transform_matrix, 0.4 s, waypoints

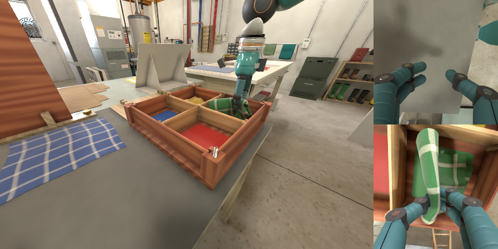R 316 -451 92, 0 -1 -100, 25 -97 0, 0, tips 0 -10 147, 12 6 147, -12 6 148. L 299 174 101, 0 0 -100, -100 -2 0, 30, tips 0 24 146, 12 -23 147, -12 -23 147. Base. Head -46 32. Camera 170 -64 250, 59 -61 -53, -72 -70 0
right matrix: 0.968 0.252 -0.002 0.316 0.252 -0.968 -0.005 -0.451 -0.003 0.005 -1.000 0.092; gripper: 0.000; thumb: 0.000 -0.010 0.147; index: 0.012 0.006 0.147; middle: -0.012 0.006 0.148
left matrix: 0.022 -1.000 -0.001 0.299 -1.000 -0.022 -0.004 0.174 0.004 0.002 -1.000 0.101; gripper: 0.030; thumb: 0.000 0.024 0.146; index: 0.012 -0.023 0.147; middle: -0.012 -0.023 0.147
base: 0.000 0.000 0.000
head: -0.799 0.559

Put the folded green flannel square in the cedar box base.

right matrix: 0.963 0.269 -0.002 0.315 0.268 -0.963 -0.005 -0.443 -0.003 0.005 -1.000 0.084; thumb: 0.000 0.018 0.130; index: 0.012 -0.015 0.136; middle: -0.012 -0.017 0.136
left matrix: 0.022 -1.000 -0.001 0.299 -1.000 -0.022 -0.004 0.174 0.004 0.001 -1.000 0.101; gripper: 0.031; middle: -0.012 -0.024 0.147
